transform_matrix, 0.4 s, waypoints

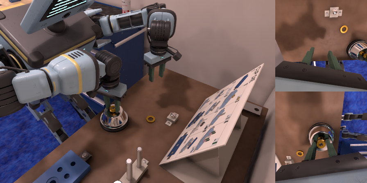R 443 -41 84, 0 0 -100, -99 -16 0, 32. L 509 175 136, -1 0 -100, -29 -96 0, 46. Base. Camera 836 -423 638, -44 61 -66, 81 58 0
right matrix: 0.164 -0.986 0.003 0.443 -0.986 -0.164 -0.003 -0.041 0.004 -0.003 -1.000 0.084; gripper: 0.032
left matrix: 0.957 -0.291 -0.006 0.509 -0.291 -0.957 0.000 0.175 -0.006 0.002 -1.000 0.136; gripper: 0.046
base: 0.000 0.000 0.000

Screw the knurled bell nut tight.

right matrix: 0.251 -0.968 0.004 0.443 -0.968 -0.251 -0.003 -0.041 0.003 -0.003 -1.000 0.084; gripper: 0.042
left matrix: 0.957 -0.291 -0.006 0.510 -0.291 -0.957 0.000 0.175 -0.006 0.002 -1.000 0.136
